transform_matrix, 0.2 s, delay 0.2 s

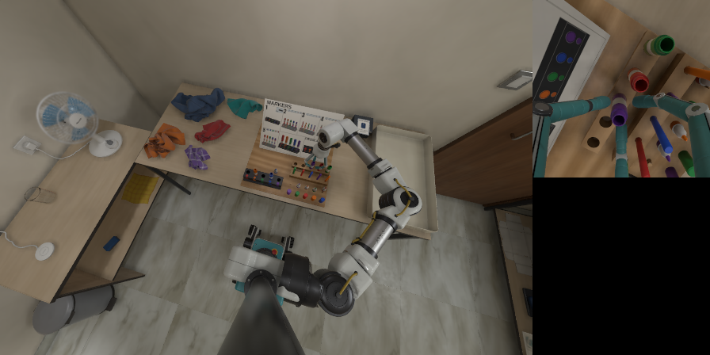R 607 -115 81, 0 0 -100, -100 -3 0, 33, tips 0 -23 200, 20 12 200, -20 12 200. Base. Camera 115 10 999, 34 11 -93, 29 -96 0
matrix: 0.035 -0.999 -0.003 0.607 -0.999 -0.035 -0.003 -0.115 0.003 0.003 -1.000 0.081; gripper: 0.033; thumb: 0.000 -0.023 0.200; index: 0.020 0.012 0.200; middle: -0.020 0.012 0.200
base: 0.000 0.000 0.000

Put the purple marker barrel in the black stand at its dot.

matrix: 0.035 -0.999 0.003 0.608 -0.999 -0.035 0.000 -0.116 0.000 -0.003 -1.000 0.073
